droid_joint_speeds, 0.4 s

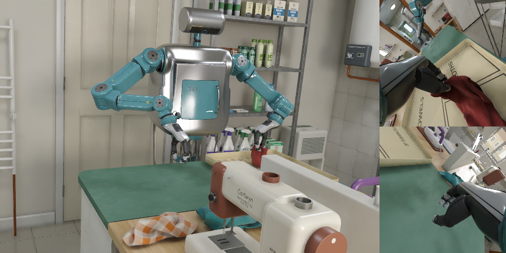R joints 35 56 -47 115 40 -61 34, 464 -249 958, 0 0 -100, 96 29 0, 36, tips 15 21 124, 21 72 126, 4 72 126. L joints 29 48 -37 108 -97 67 134, 395 176 956, 1 -9 -100, -16 98 -9, 2, tips 14 -35 126, 21 -51 126, 3 -52 125. Torso joints 403. Base. Camera 1827 -894 1417, -87 44 -21, 43 90 7

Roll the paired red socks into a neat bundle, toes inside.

[0.00, 0.00, 0.00, -0.01, 0.00, 0.01, 0.00, 0.63, 0.000, 0.000, 0.000, 0.000, 0.000, 0.000, 0.000, 0.000, 0.000, 0.08, -0.10, -0.11, -0.02, -0.17, 0.05, 0.12, 1.00, 0.000, 0.000, 0.000, 0.000, 0.000, 0.000, 0.000, 0.000, 0.000, 0.000, 0.000, 0.000, 0.000]
